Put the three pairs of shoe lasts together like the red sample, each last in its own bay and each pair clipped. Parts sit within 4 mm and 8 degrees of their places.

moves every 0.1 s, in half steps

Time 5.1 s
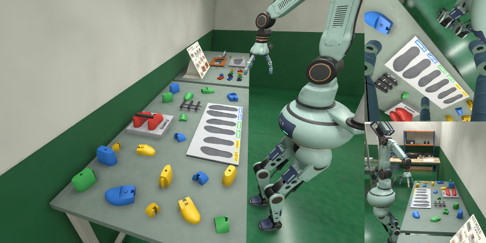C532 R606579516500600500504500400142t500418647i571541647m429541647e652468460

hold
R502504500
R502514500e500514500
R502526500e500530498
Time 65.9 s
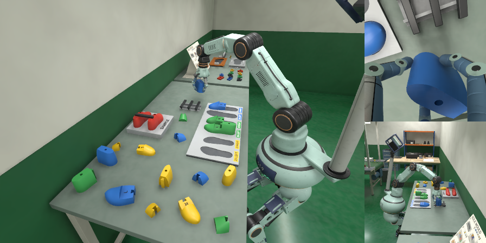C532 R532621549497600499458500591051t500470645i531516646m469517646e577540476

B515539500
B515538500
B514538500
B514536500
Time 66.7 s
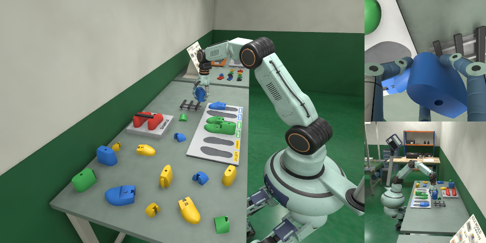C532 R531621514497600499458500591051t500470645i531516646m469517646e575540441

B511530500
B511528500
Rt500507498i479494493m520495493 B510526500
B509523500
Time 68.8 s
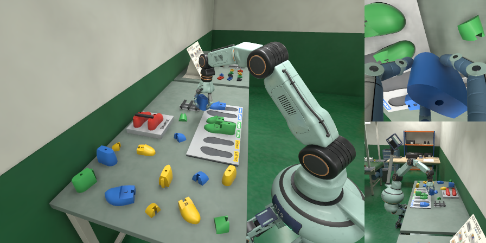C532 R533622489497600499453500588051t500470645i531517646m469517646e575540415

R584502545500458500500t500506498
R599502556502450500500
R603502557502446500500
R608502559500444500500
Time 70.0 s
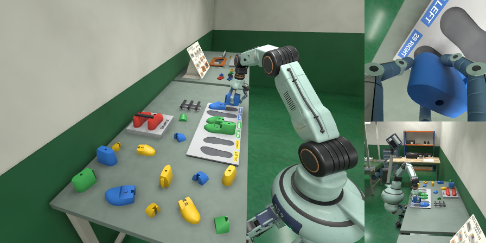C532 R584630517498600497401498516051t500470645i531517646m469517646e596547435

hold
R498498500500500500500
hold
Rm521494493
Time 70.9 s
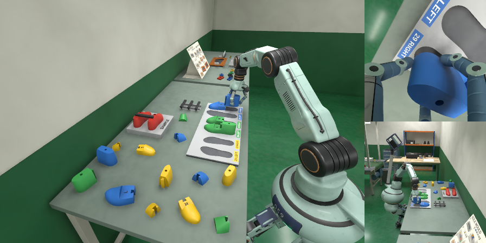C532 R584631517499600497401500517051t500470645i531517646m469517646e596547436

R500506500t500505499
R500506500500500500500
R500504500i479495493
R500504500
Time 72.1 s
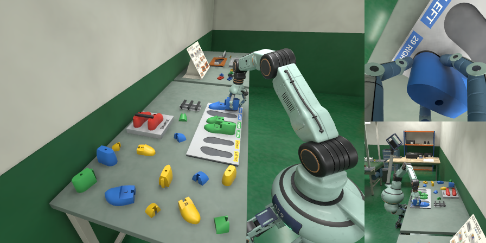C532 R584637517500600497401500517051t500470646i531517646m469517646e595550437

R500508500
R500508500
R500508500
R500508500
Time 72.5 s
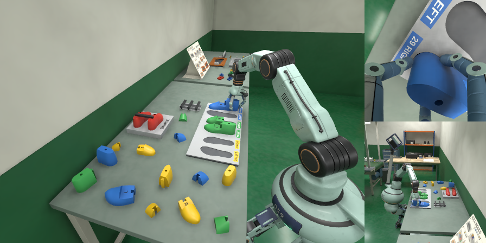C532 R584639517500600497401500517051t500470646i531517646m469517646e595550438

R500506500
R500498500
hold
hold
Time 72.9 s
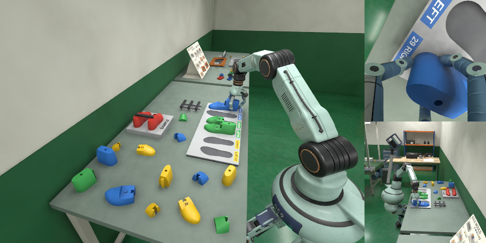C532 R584639517499600497401500517051t500470646i531517646m469517646e595550438

hold
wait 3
R498498500502500500500
R498500500502498498500
R498500502502498498500
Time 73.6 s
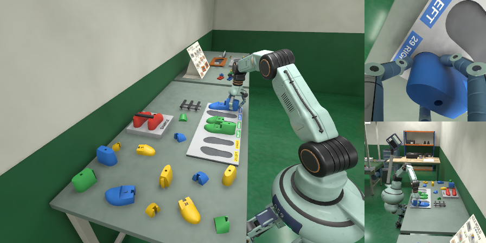C532 R584640517500600497401501516051t500470646i531517646m469517646e594550437

R500500504
R500498502
R498498498
hold
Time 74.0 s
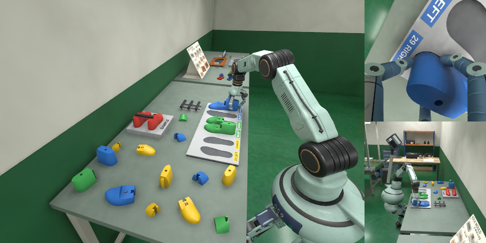C532 R584640518501600498401501516051t500470646i531517646m469517646e594550437

R500498496
Rm521495493
R502500500i478494493
hold
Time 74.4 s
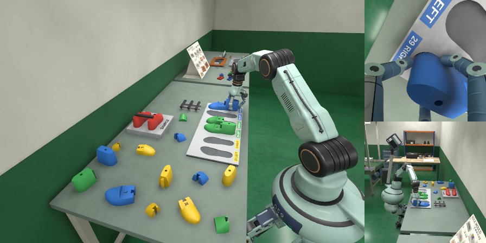C532 R584640517501600498401501516051t500470646i531517646m469517646e594550437

R500502502i479494493
hold
R500502500
hold
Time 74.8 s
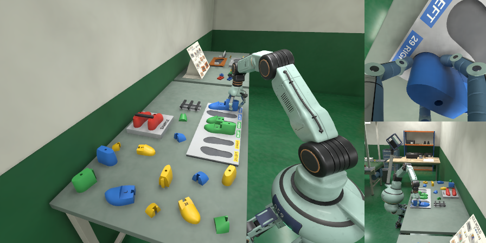C532 R584640518501600498401501516051t500470646i531517646m469517646e594550437

hold
R500500500t500504498i483494494m517494494
Rt500502499i492498498m508498498
Rt500499500i501500500m499500500
Rt500497500i502502500m498502500
Rt500495500i504503500m496503500
Rt500490500i505504500m494505500
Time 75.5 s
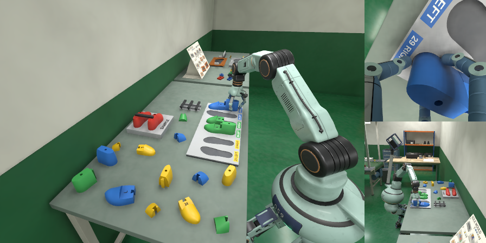C532 R584640518501600498401501516059t500466646i534519646m466519646e594550437

Rt500492501
Ri501501500m499501500
hold
R500488500
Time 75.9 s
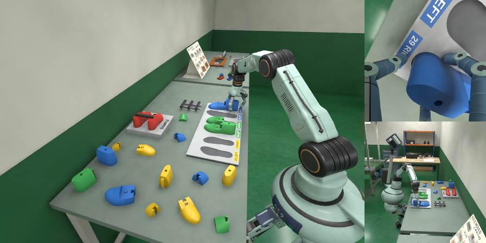C532 R584640518501600498401501516067t500459646i537521646m463521646e594550437

R500472498
R500444498
R496420498500502500500
R487424493500508500500
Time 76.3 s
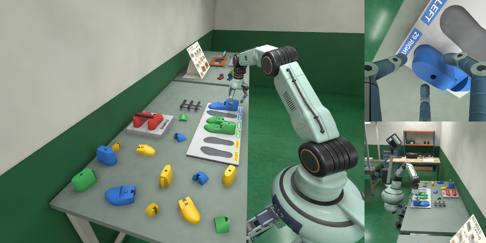C532 R583627517501600498402501518067t500459646i536521646m464521646e595547435

R477444484500514500500t500499500
R455466468500530500500
R431486450500546500500i500501500m500501500
R414496437500558502500
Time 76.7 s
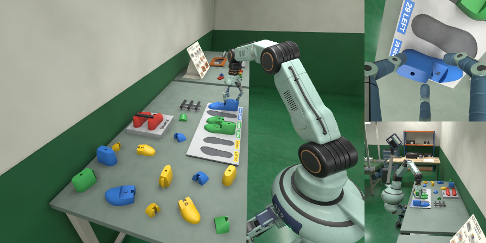C532 R571620509500600499410501543068t500458646i536521646m464521646e591541428

R406498430500564502500
R403500426498566504500
R403502426498566504500t500499500i501500500m499500500
R401504424498568504500
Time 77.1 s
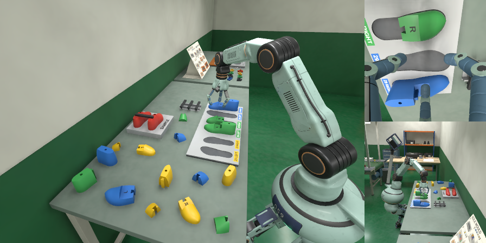C532 R550621493497600499442499581068t500458646i536521646m463521646e583536417

R403502424498566504500
R403500426496566504500
R403502428496566504500t500499500i501501500m499501500
R401502428496568502500
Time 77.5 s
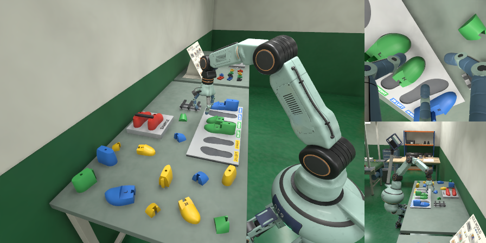C532 R528621477495600500489500599070t500457646i537522646m463522646e576534407

R403500426496566502500t500499500
R403500426496566504500t500499500
R401502426497566506500
R401502428494566505500
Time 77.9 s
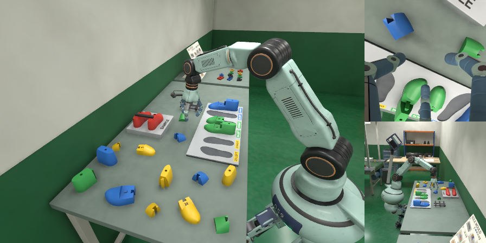C532 R506621460493600500538502592071t500456646i537522646m462522646e569535400

R401502428494568505500
R403502428494566505500
R403502426494566505500
R401504426494566505500
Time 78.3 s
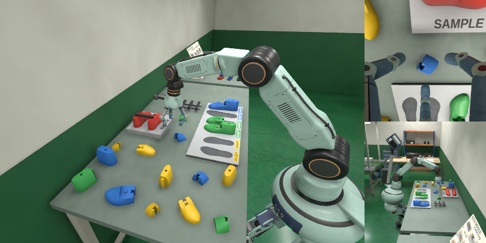C532 R484622445491600501578507562071t500456646i537522646m462522646e560540395

R399506427495566507500
R401512426493566507500
R403520426492566505500
R410526432492562505500
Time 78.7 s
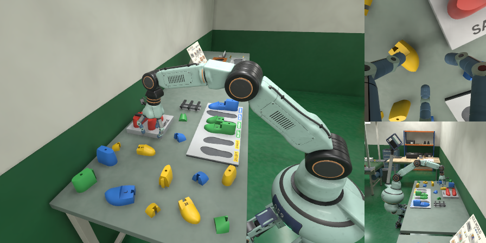C532 R463625429488599501598511517071t500456646i537522646m462522646e550550391

R416530437493556507500
R438526455494542505500
R464522473496526502500
R483514489498512502500
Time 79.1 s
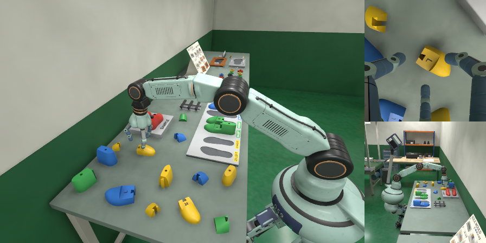C532 R451630420487599501599513489071t500456646i537522646m462522646e541561389

R496506498
R500502500
hold
hold
R500508502
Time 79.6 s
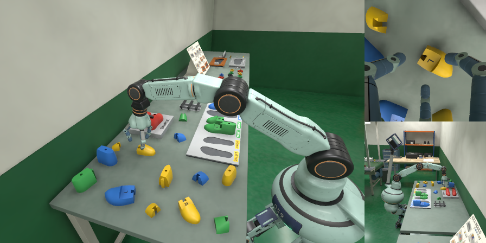C532 R451631420486599501598514489071t500456646i537522646m462522646e541562389

R500518502
R500534502
R500546502
R500542502
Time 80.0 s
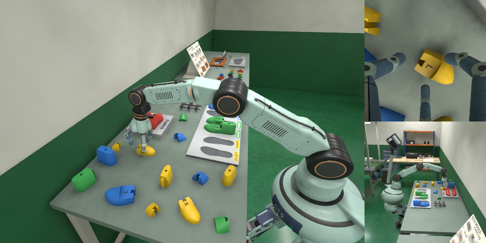C532 R451638421486599501598514489071t500456646i537522646m462522646e540563389

R498528500
R500514500
R500506500
hold
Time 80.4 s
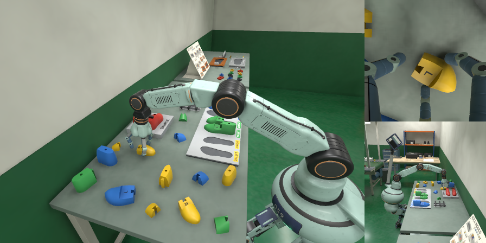C532 R451641421486599501598514489071t500456646i537522646m462522646e540564389

Rt500503500i498498500m503498500
Rt500512500i490494500m510494500
hold
Rt500512500i490494500m510494500
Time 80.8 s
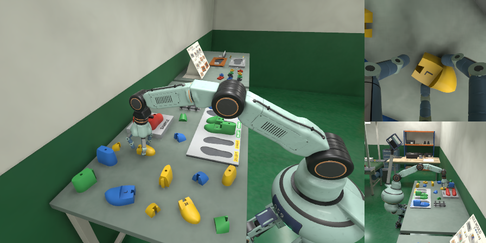C532 R451641421486599501598514489056t500465646i532518646m468518646e540564389

Rt500505500i499500500m501500500
Rt500501499i494498498m506498498
Rt500504498i488495496m512495496
Rt500509496i482491494m518491494
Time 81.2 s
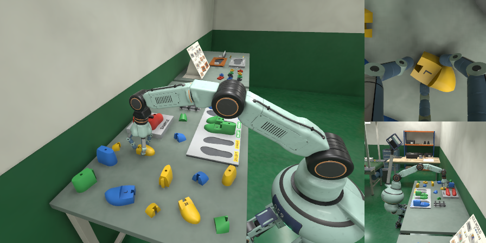C532 R451642421486599501598514489050t500471646i531516646m469516646e540564389

Rt500508497i483492494m517492494
hold
hold
hold
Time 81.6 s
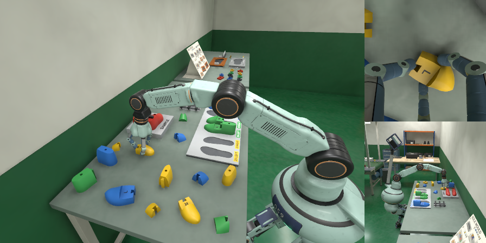C532 R451642421486599501598514489045t500475644i530513646m470513646e540564389

R500486500500498500500
R502470500502496500500i484496495
R512456499502490500500m517496495
R522450498502478498500
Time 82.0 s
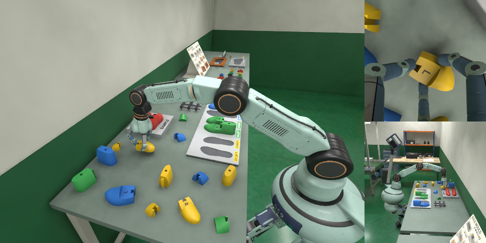C532 R452634420486599502599514495045t500475644i530513646m470513646e541561389

R544462498504458496500i483496495
R564476496507440493500
R580484495507424493500t500503499
R588488494507414491500
